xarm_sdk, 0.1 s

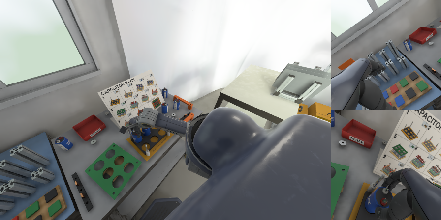R 457 -216 100, 3 12 -99, 98 -17 0, 42, tips 16 17 124, 24 75 125, 6 74 125, -10 43 56, -22 42 51. L 403 321 243, 13 -16 -98, -98 10 -15, 96, tips 15 12 123, 21 -106 124, 4 -106 125, -13 -107 122, -28 -104 102. Base. Head -48 45. Camera 88 -60 643, 48 -53 -70, -74 -67 0
right.set_servo_cartesian([457.0, -216.2, 99.5, 179.8, -7.0, 80.0])
right.set_gripper_position(376)
right.move_thumb(16.1, 17.3, 124.4)
right.move_index(24.4, 75.3, 125.0)
right.move_middle(6.5, 74.2, 125.2)
right.move_ring(-10.3, 43.2, 55.7)
right.move_little(-22.1, 42.1, 50.7)
left.set_servo_cartesian([403.0, 320.7, 243.3, -171.3, -8.3, -97.1])
left.set_gripper_position(850)
left.move_thumb(15.0, 12.0, 123.1)
left.move_index(21.1, -105.7, 124.2)
left.move_middle(4.0, -106.2, 125.3)
left.move_ring(-12.5, -106.9, 121.5)
left.move_little(-28.1, -104.4, 102.2)
base.move(0.0, 0.0, 0.0)
head.move(-47.8, 44.7)

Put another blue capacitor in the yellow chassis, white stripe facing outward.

right.set_servo_cartesian([456.5, -215.9, 95.2, 179.8, -7.1, 79.9])
right.set_gripper_position(248)
right.move_thumb(17.9, 38.4, 120.3)
right.move_index(22.9, 64.8, 123.1)
right.move_middle(6.5, 65.0, 122.8)
right.move_ring(-10.6, 42.7, 55.6)
right.move_little(-21.6, 42.1, 50.6)
left.set_servo_cartesian([402.8, 320.7, 243.3, -171.3, -8.4, -97.1])
base.move(0.1, 0.1, 0.0)
